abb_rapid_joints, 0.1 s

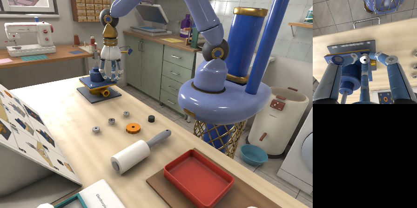R joints 47 27 8 105 -5 49 -88, 399 -296 86, 0 0 -100, 63 78 0, 23, tips 0 -19 147, 17 10 146, -17 10 147. Torso joints 558. Base. Camera 801 448 410, -60 -64 -48, -75 65 6
MoveAbsJ [47.4,26.6,7.9,104.8,-4.7,48.8,-88.2], vmax, fine, tool0;
g_MoveTo 23.0;
Set_thumb [0.0,-19.0,147.1];
Set_index [17.1,9.9,146.4];
Set_middle [-17.1,9.7,147.0];
Set_torso [557.7];
Set_base [0.0,0.0,0.0];

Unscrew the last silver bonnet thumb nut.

g_MoveTo 6.6;
Set_thumb [0.0,-12.1,144.5];
Set_index [11.2,6.5,144.2];
Set_middle [-9.7,5.6,144.0];
Set_base [0.1,0.0,0.0];
